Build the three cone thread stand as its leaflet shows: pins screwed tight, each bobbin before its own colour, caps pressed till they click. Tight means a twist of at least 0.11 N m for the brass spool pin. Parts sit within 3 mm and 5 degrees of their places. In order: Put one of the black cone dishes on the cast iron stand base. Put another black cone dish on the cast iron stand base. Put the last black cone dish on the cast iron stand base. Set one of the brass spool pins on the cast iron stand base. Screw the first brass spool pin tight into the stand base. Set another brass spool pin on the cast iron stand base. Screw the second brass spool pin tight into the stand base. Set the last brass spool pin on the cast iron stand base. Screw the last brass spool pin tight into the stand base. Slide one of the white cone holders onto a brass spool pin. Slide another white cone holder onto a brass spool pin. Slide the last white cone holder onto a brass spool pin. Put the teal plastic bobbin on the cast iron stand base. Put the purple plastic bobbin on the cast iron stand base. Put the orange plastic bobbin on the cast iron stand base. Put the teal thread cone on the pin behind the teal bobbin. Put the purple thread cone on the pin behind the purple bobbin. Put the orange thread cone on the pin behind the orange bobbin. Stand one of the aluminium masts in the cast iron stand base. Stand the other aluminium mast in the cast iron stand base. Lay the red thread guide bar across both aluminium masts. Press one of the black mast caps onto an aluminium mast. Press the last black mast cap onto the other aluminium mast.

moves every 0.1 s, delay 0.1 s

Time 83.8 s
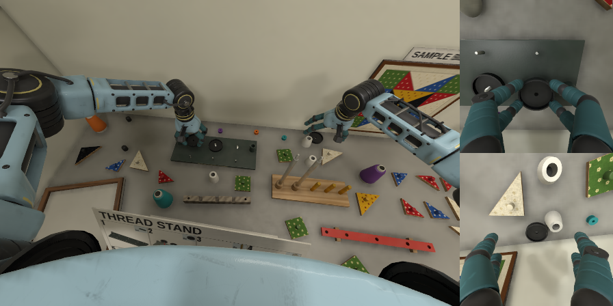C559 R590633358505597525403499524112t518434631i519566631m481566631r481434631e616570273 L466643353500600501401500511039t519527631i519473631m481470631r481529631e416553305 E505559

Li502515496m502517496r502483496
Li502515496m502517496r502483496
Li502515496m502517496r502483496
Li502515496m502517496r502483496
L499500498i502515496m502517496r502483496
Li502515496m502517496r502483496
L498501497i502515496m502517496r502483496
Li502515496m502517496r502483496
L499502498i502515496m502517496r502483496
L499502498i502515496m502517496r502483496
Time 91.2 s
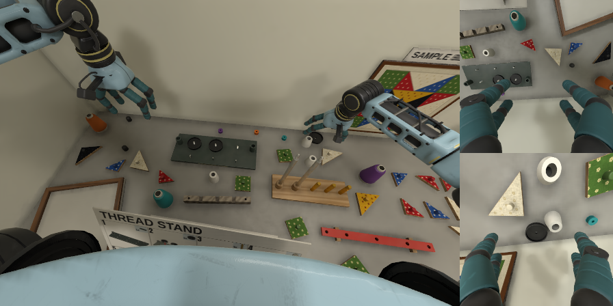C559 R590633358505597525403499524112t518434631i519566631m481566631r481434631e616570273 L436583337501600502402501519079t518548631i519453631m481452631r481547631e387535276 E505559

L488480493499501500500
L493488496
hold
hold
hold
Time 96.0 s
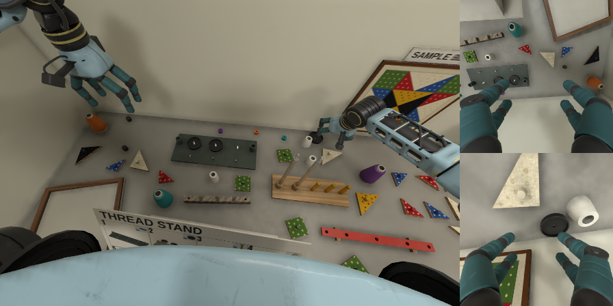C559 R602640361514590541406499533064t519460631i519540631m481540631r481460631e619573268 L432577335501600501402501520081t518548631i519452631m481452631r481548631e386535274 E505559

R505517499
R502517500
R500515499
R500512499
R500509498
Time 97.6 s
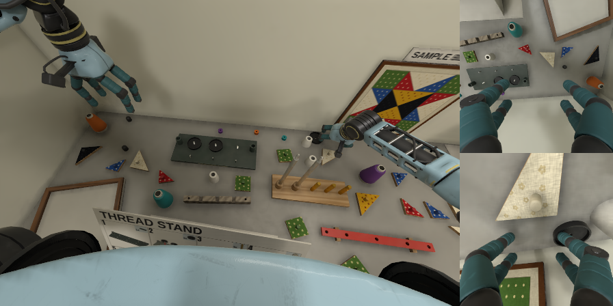C559 R607647360516588544407499536064t519460631i519540631m481540631r481460631e619575266 L432576335501600501402501520081t518548631i519452631m481452631r481548631e386535274 E505559

R514499492
R513499492
R513499491
R513499491
R512499492
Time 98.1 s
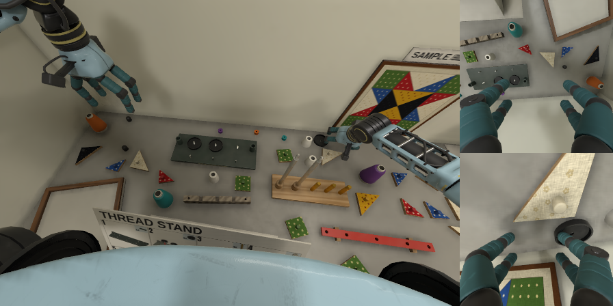C559 R612647357516588544407499536064t519460631i519540631m481540631r481460631e621573262 L432577335501600501402501520081t518548631i519452631m481452631r481548631e386535274 E505559

R511499493
R509499494
R507500495
R505500496
hold
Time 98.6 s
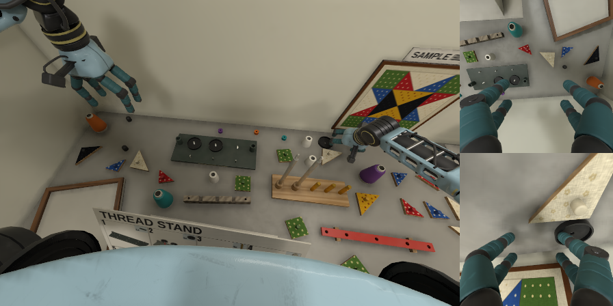C559 R616647355516588544407499536064t519460631i519540631m481540631r481460631e622572260 L432576335501600501402501520081t518548631i519452631m481452631r481548631e386535275 E505559

hold
hold
R500499499
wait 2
R499496499
R499492499
R498486500
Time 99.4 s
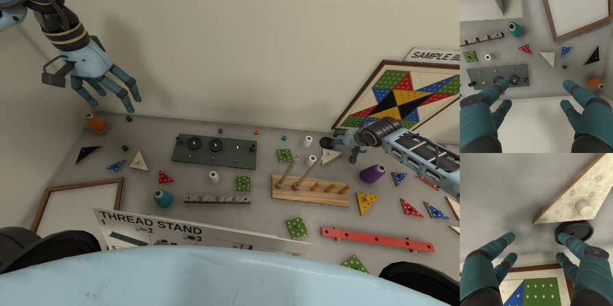C559 R616647355516588544407499536064t519460631i519540631m481540631r481460631e623572260 L432576335501600501402501520081t518548631i519452631m481452631r481548631e386535274 E505559

R496483500499499500500
R493484501495498502500
R489487502490497504500
R486490503486496505500
R483492504484496505500
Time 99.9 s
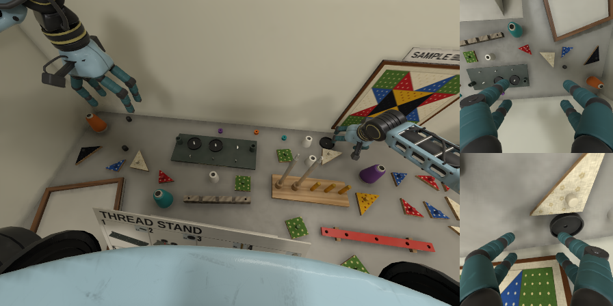C559 R614642355514591539406499534064t519460631i519540631m481540631r481460631e622570263 L432576335501600501402501520081t518548631i519452631m481452631r481548631e386535275 E505559

R482492504483496506500
R481493504483495506500
R481493503483495506500
R482494503484495505500
R484494503486496504500
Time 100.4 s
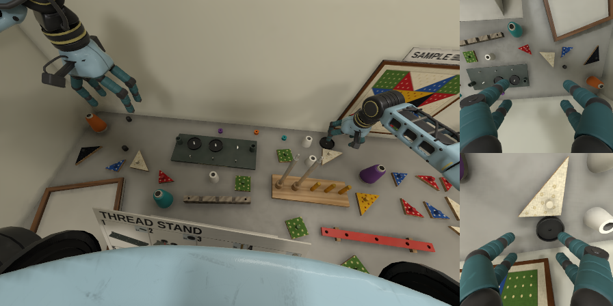C559 R607639356505598518404499528064t519460631i519540631m481540631r481460631e616571273 L432576335501600501402501520081t518548631i519452631m481451631r481548631e386535274 E505559

R487495502488497504500
R490496501491498503500
R492497501493498502500
R495498500
hold
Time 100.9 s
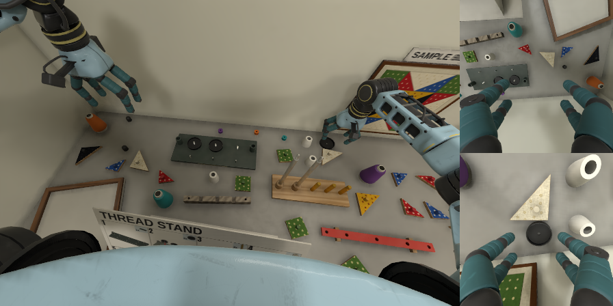C559 R602638357500600504403499525064t519460631i519540631m481540631r481460631e610571280 L432577335501600501402501520081t518548631i519452631m481451631r481548631e386535274 E505559

hold
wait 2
Rt500498500i500502500m500502500r500498500
R500499499500500501500t500492501i500508501m500508501r500492501
Rt500485501i500513501m500512501r500487501
Rt500479500i500521500m500521500r500479500
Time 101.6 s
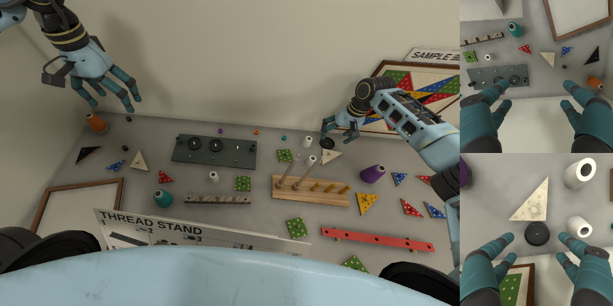C559 R602638357500600503403499524074t519455632i519545632m481544632r481456632e610571280 L432577335501600501402501520081t518548631i519452631m481451631r481548631e386535274 E505559

Ri500515500m500516500r500484500
Ri500512499m500512499r500488499
Rt500496499i500507499m500507499r500493499
hold
hold
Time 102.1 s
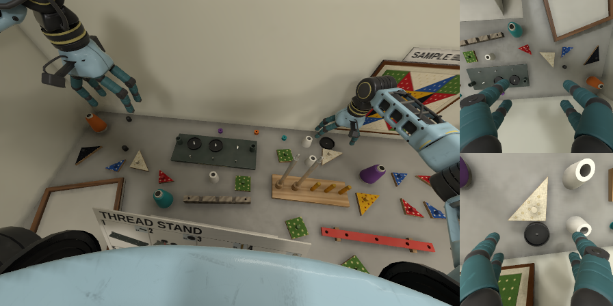C559 R602638357499600502403499524112t519435631i519565631m481565631r481435631e610571280 L432577335501600501402501520081t518548631i519452631m481451631r481548631e386535274 E505559

R500502499t500505500i500496500m500496500r500504500
R500504499t500511500i500489500m500489500r500511500
R499507499t500512500i500489500m500489500r500511500
R499508500t500511500i500489500m500489500r500510500
R499510500t500512500i500490500m500490500r500510500
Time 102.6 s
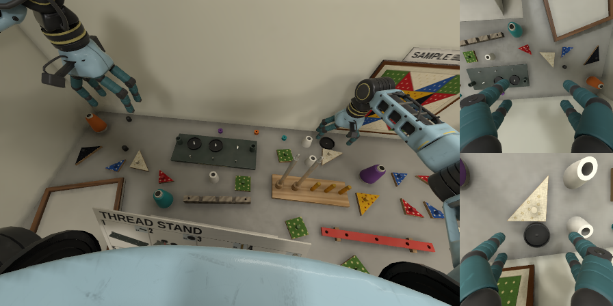C559 R602640357499600502403499524090t519448631i519554632m481554632r481445632e609572280 L432576335501600501402501520081t518548631i519452631m481452631r481548631e386535274 E505559

R500512499t500511500i500490500m500490500r500510500
R500513499t500504500i500490500m500490500r500510500
R500513499t500505500i500491500m500491500r500510500
R500513499t500503500i500499500m500499500r500501500
R501513499t500508500i500494500m500494500r500506500
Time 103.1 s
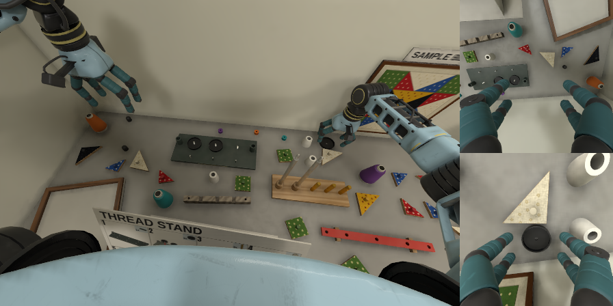C559 R602645357499600502403499524067t519459631i519542632m481542632r481458632e608574281 L432576335501600501402501520081t518548631i519452631m481451631r481548631e386535274 E505559

R501513499t500501500i500499500m500499500r500501500
R500512499t500504499i500492499m500492499r500508499
R500511499t500499499i500498499m500498499r500502499
R500509499t500503499i500496499m500496499r500504499
R501507499t500499501i500501500m500501500r500499500
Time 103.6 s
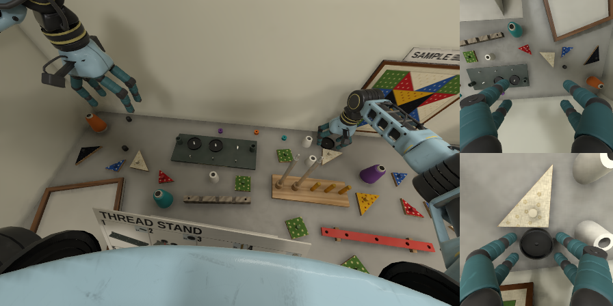C559 R602650357499600502403499524058t519463630i519537631m481537631r481463631e606575282 L432577335501600501402501520081t518548631i519452631m481451631r481548631e386535274 E505559

R500505499t500499501
hold
hold
R500501498t500499500
hold
hold
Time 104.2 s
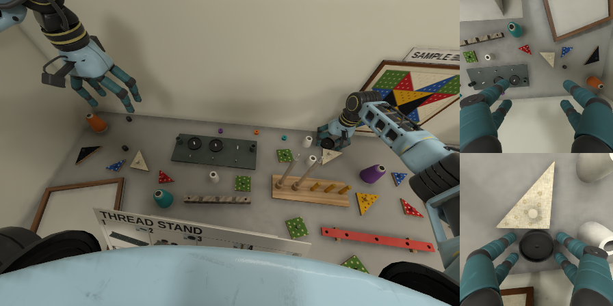C559 R602651358500600502403499524060t519462631i519538631m481538631r481462631e605576282 L432577335501600501402501520081t518548631i519452631m481451631r481548631e386535274 E505559

hold
Rt500501500i500499500m500499500r500501500
R500501498499500500500
Rt500505499i500493499m500493499r500507499
Rt500509499i500486498m500486498r500514498
R499501498499500500500t500513498i500480497m500481497r500519497
Rt500512498i500482497m500483497r500517497
R499500498499500501500t500508500i500489499m500490499r500511499
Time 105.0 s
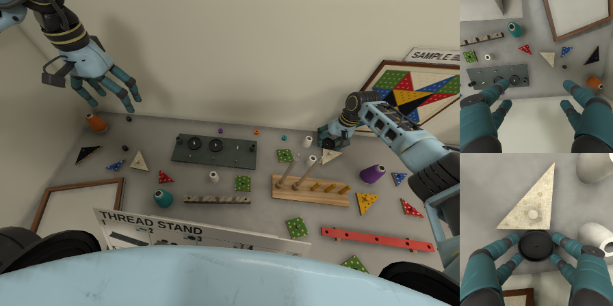C559 R602651357500600501403499524043t519470630i519529630m481527630r481471630e605576283 L432577335501600501402501520081t518548631i519452631m481451631r481548631e386535274 E505559

R500500498t500500501i500500501m500502501r500500501
R500500498499500500500t500499501i500501501m500503501r500498501
hold
hold
hold
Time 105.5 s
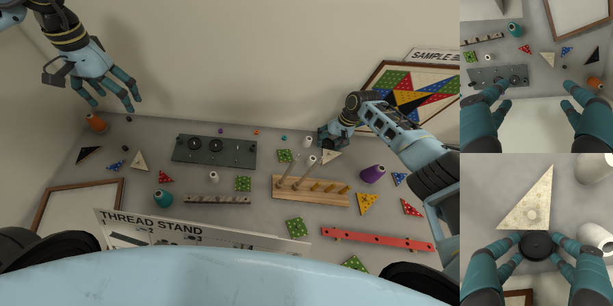C559 R602651357499600500403499524045t519470631i519530631m481529631r481470631e604576283 L432577335501600501402501520081t518548631i519452631m481451631r481548631e386535274 E505559

Rt500503499i500494499m500495499r500505499
Rt500507499i500488498m500489498r500511498
Rt500511498i500482496m500483496r500517496
hold
Rr500516496
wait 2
R501499498
R501498498
R501495498
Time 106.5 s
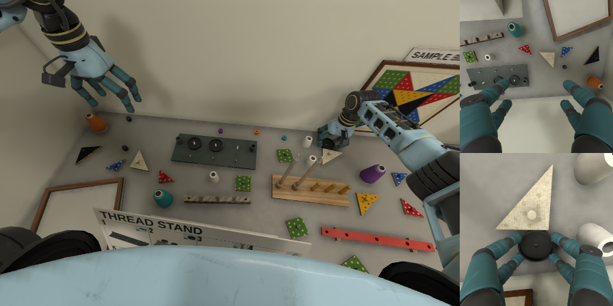C559 R602651357499600500403499524042t519471631i519529631m481527631r481472631e604576283 L432577335501600501402501520081t518548631i519452631m481451631r481548631e386535274 E505559

R500493498e503494500
R500490498
R499489498
R500490498
R500491498
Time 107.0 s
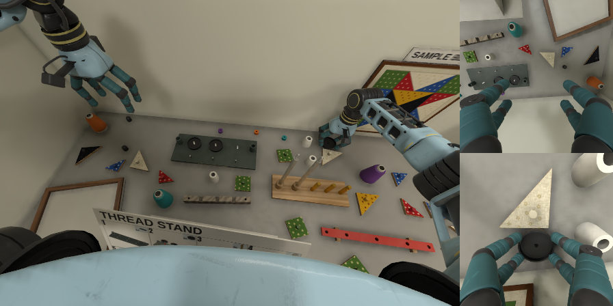C559 R602648357500600500403500524042t519471631i519529631m481527631r481472631e606574282 L432576335501600501402501520081t518548631i519452631m481451631r481548631e386535274 E505559

R500493499
R500494499
hold
hold
hold
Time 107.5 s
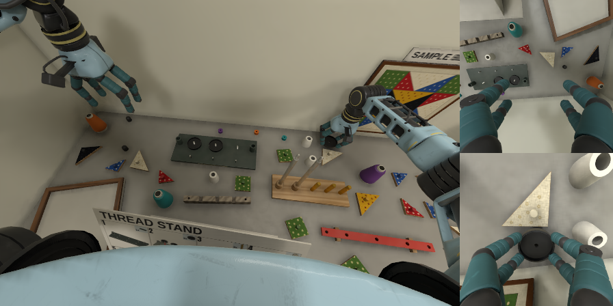C559 R602646357499600500403500524042t519471631i519529631m481527631r481472631e607573282 L432576335501600501402501520081t518548631i519452631m481451631r481548631e386535274 E505559

hold
Re500496502
R499499499e501489504
Re502483506
Re502479508
Re501477508 Le501496501
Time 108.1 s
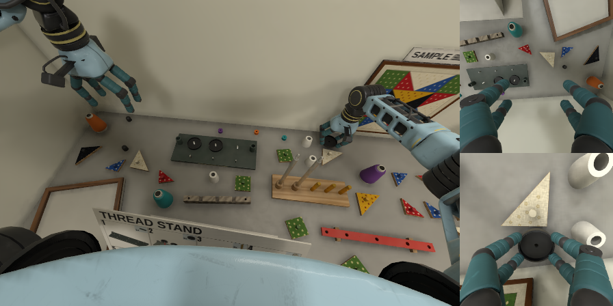C559 R601646357500600500403500524042t519471631i519529631m481527631r481472631e608569283 L432576335501600501402501520081t518548631i519452631m481451631r481548631e386535274 E505559

Re499476509
R501499498e497476510
Re496477510
Re495479510
hold
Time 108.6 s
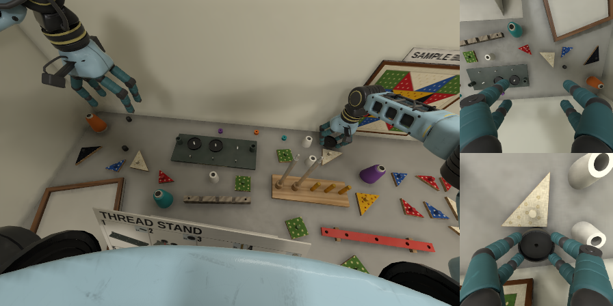C559 R601646357499600500403500524042t519471631i519529631m481527631r481472631e607560286 L432576335501600501402501520081t518548631i519452631m481451631r481548631e386534274 E505559

hold
hold
hold
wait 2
R498495496t499509498i501483496m501486496r501515496
R495491493
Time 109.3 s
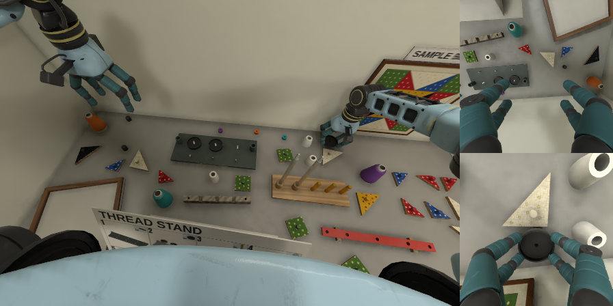C559 R602645357499600500403500524042t519471631i519529631m481527631r481472631e607557287 L432576335501600501402501520081t518548631i519452631m481451631r481548631e386534274 E505559

R491485490
R487481489
R481482488
R476485489500499501500e504487498
R469491491
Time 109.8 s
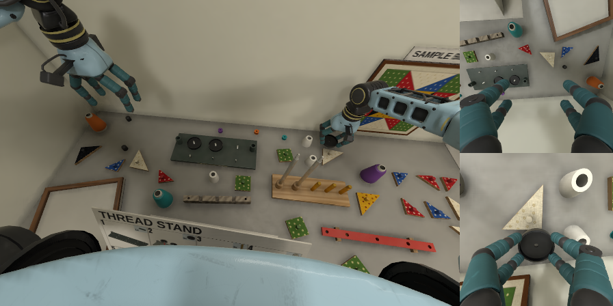C559 R597640353500600500403500524042t519471631i519529631m481527631r481472631e611552284 L432576335501600501402501520081t518548631i519452631m481451631r481548631e386534274 E505559

R465495493500498501500
R462497495500498500500
R461498496499497500500
R460499496
R460499496500498500500
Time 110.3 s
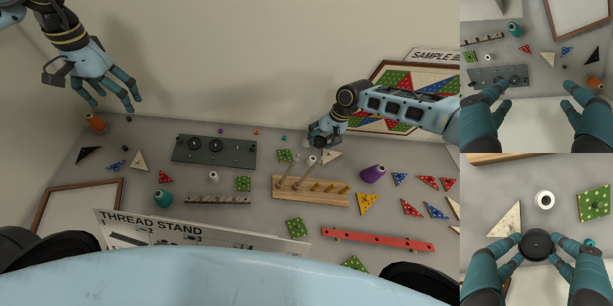C559 R584638351499600500402499521042t519471631i519529631m481527631r481472631e609551286 L432577335501600501402501520081t518548631i519452631m481451631r481548631e386534274 E505559

R460499496500498500500i501483495m501486496r501515496
R460499496500497501500
R460500496i501483495m501486496r501515496e484499513
R460500496500497501500i501484496m501486496r501515496
R460499497
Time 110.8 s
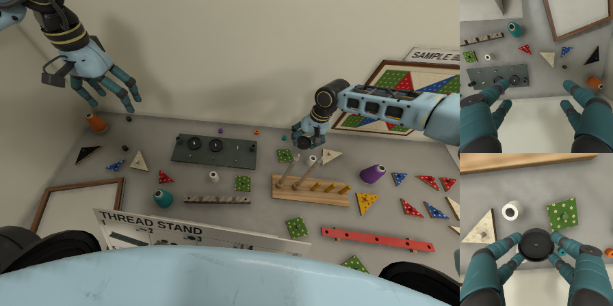C559 R568639350499600500402499519042t519471631i519529631m481527631r481472631e604551290 L432576335501600501402501520081t518548631i519452631m481451631r481548631e386534274 E505559

R461498497500498500500i501484496m501486496r501515496
R461498497500497500500i501484496m501486496r501515496
R461498497i501484496m501486496r501515496
R460497498500497500500i501484496m501486496r501515496
R460497498500497501500i501484496m501486496r501515496e476498513
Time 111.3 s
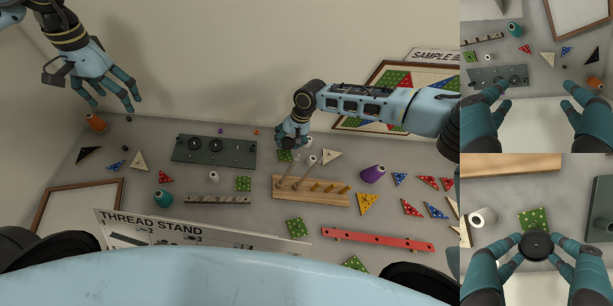C559 R553638349500600499401500515042t519471631i519529631m481527631r481472631e597551295 L432576335501600501402501520081t518548631i519452631m481451631r481548631e386534274 E505559

R462497499i501484496m501486496r501515496e476498512
R465497499501498501500i501484496m501486496r501515496e478500511
R469498499501498500500i501484496m501486496r501515496e480502509
R473498499501498500500i501484496m501486496r501515496
R479498499i501484496m501486496r501515496
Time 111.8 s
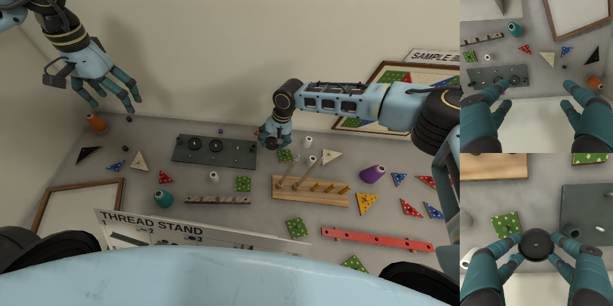C559 R539637348499600500401499512042t519471631i519529631m481527631r481472631e589551299 L432576335501600501402501520081t518548631i519452631m481451631r481548631e386534274 E505559

R484498499i501484496m501486496r501515496
R491499498500499501500i501484496m501486496r501515496
Ri501484496m501486496r501515496
Ri501484496m501486496r501515496
R500499499500500500500i501484496m501486496r501515496
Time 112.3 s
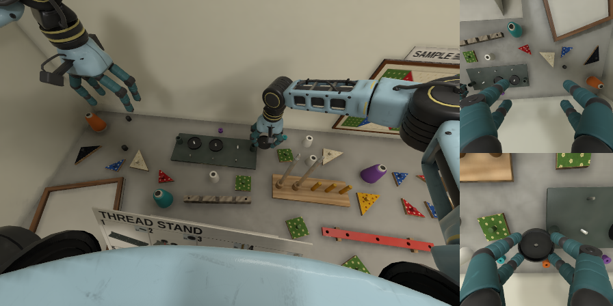C559 R534636348499600500401499511042t519471631i519529631m481527631r481472631e586551300 L432576335501600501402501520081t518548631i519452631m481451631r481548631e386533274 E505559

Ri501484496m501486496r501515496
Ri501484496m501486496r501515496
R500500499i501484496m501486496r501515496
R497500499i501484496m501486496r501515496
R492499499i501484496m501486497r501515496
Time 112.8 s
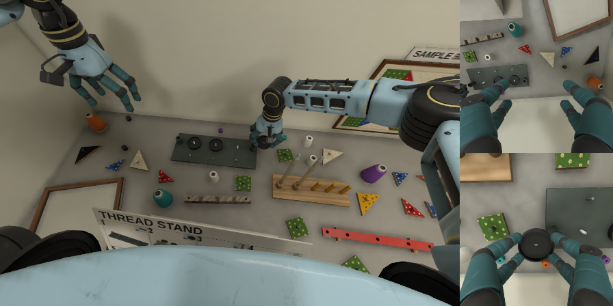C559 R533636348499600500401499511042t519471631i519529631m481527631r481472631e586551300 L432576335501600501402501520081t518548631i519452631m481451631r481548631e386533274 E505559

R484499499i501484496m501486497r501515496
R476499499i501484496m501486496r501515496
R470500499i502484496m502486496r502515496
R466500500i502484496m502486496r502515496
R464500501i502484496m502486496r502515496e469504506
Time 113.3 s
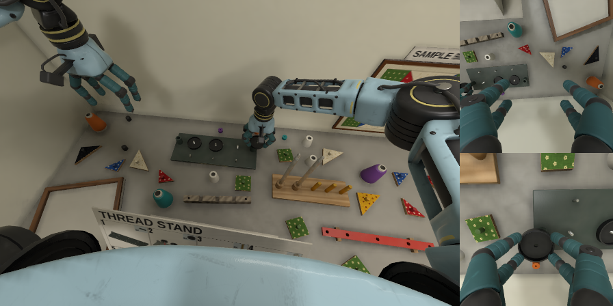C559 R524636348499600499401499511042t519471631i519529631m481527631r481472631e579552302 L432576335501600501402501520081t518548631i519452631m481451631r481548631e386533274 E505559

R464500501i502484496m502486496r502515496e466504506
R465501501i502484496m502486496r502515496
R468503501i502484496m502487496r502515496
R477508501i502484496m502487496r502515496
R486512499i502484496m502487497r502515496
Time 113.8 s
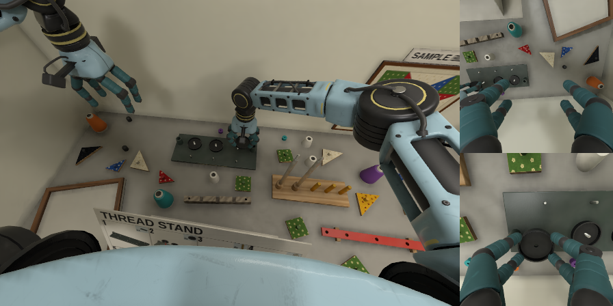C559 R511638349499600499401499511042t519471631i519529631m481527630r481472631e567555303 L432577335501600501402501520081t518548631i519452631m481451631r481548631e387534274 E505559

R494514499i502484496m502486497r502515496
R499512499i502484496m502486497r502515496
R501508499i502484496m502486497r502515496
R501504499i502484496m502486496r502515496
Ri502484496m502486496r502515496
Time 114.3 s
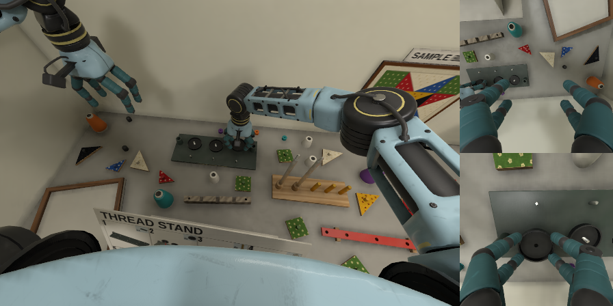C559 R510643349499600500401499511042t519471631i519529631m481527631r481472631e564558303 L432577335501600501402501520081t518548631i519452631m481451631r481548631e386534274 E505559

Ri502484496m502486496r502515496
Ri502484496m502487497r502515496
Ri502484496m502487497r502515496
Ri502484496m502487497r502515496
Ri502484496m502486496r502515496
R500500499i502484496m502486496r502515496
R500501499i502484496m502486496r502515496
R499502498i502484496m502487497r502515496
R500502498i502484496m502487497r502515496
R500502498i502484496m502487497r502515497
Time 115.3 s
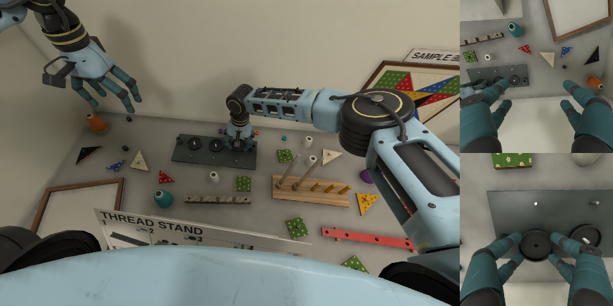C559 R509643349499600500401499511042t519471631i519529631m481527631r481472631e564559303 L432577335501600501402501520081t518548631i519452631m481451631r481548631e386534274 E505559

R501503499i502484496m502487497r502515497
R501504499i502484496m502487496r502515496
Ri502484496m502487497r502515496
R501505498i502484496m502487497r502515496
Ri502484496m502487497r502515496
Ri502484496m502487497r502515496
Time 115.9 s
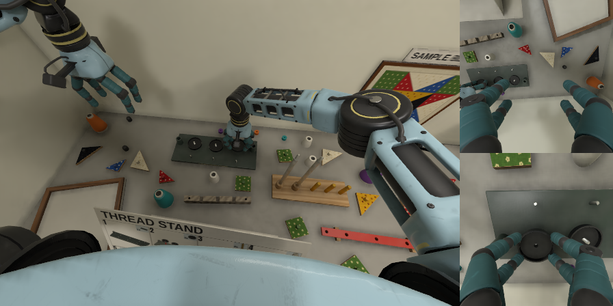C559 R509644349499600500401499511042t519471631i519529631m481527630r481472631e564559303 L432577335501600501402501520081t518548631i519452631m481451631r481548631e387534275 E505559

Ri502484496m502487497r502515496
Ri502484496m502487496r502515496
Ri502484496m502487496r502515496
R501499499i502484496m502487497r502515496
Ri502484496m502487497r502515496
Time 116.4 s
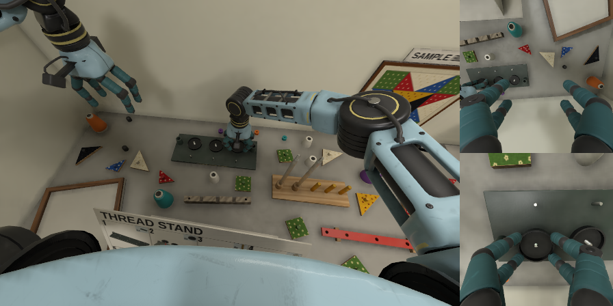C559 R509645349499600500401499511042t519471631i519529631m481527630r481472631e564560303 L432577335501600501402501520081t518548631i519452631m481451631r481548631e386534274 E505559

Ri502484496m502487497r502515496
Ri502484496m502487497r502515496
Ri502484496m502487497r502515496
Ri502484496m502487497r502515496
Ri502484496m502487497r502515496
Ri502484496m502487497r502515496
Ri502484496m502487497r502515496
Ri502484496m502487497r502515496
Ri502484496m502487497r502515496
Ri502484496m502487497r502515496
Ri502484496m502487497r502515496
R501500499i502484496m502487497r502515496
Ri502484496m502487497r502515496
R501502499i502484496m502487497r502515496
R501502499i502484496m502487497r502515496
R501503499i502484496m502487497r502515496
R501504499i502484496m502487497r502515496
R501504499i502484496m502487497r502515496
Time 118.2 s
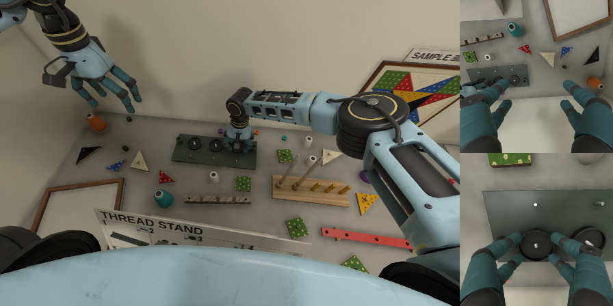C559 R509646349499600500401499511042t519471631i519529631m481527630r481472631e563561303 L432577335501600501402501520081t518548631i519452631m481451631r481548631e387534274 E505559

R501504499i502484496m502487497r502515496
R502504499i502484496m502487497r502515496
Ri502484496m502487497r502515496
R502502499i502484496m502487497r502515496
R501501499i502484496m502487497r502515496
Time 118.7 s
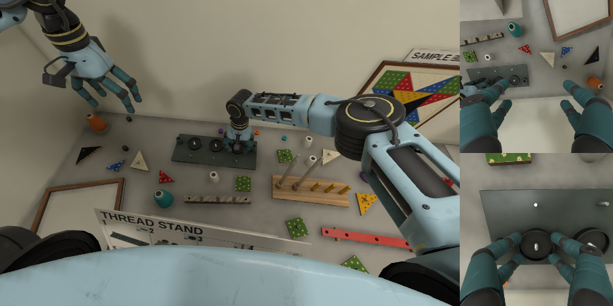C559 R509648349499600500401499511042t519471631i519529631m481527630r481472631e563561302 L432577335501600501402501520081t518548631i519452631m481451631r481548631e387534274 E505559

Ri502484496m502487497r502515496
Ri502484496m502486497r502515496
Ri502484496m502486497r502515496
Ri502484496m502486497r502515496
Ri502484496m502487497r502515497
Rt500505499i501492498m501493498r501507498
Rt500501500i500501500m500500499r500500499
Rt500498500i500502500m500502500r500498500
Rt500496500i500504500m500504500r500496500
Rt500495500i500504500m500504500r500496500
hold
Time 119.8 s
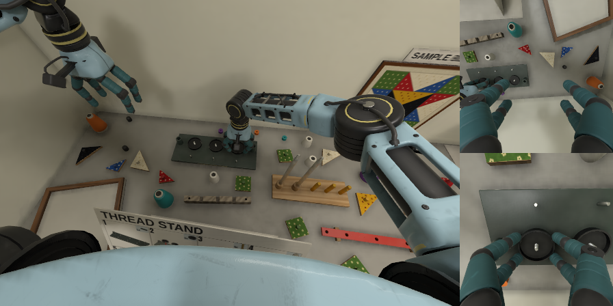C559 R509648349499600500401499511048t519468631i519532631m481530630r481469630e563562302 L432577335501600501402501520081t518548631i519452631m481451631r481548631e387534274 E505559

Rt500497500i500503500r500497500
Rt500497500m500502500
hold
Ri500502500
Rm500501501
Rr500499501
hold
Rt500501500i500499500
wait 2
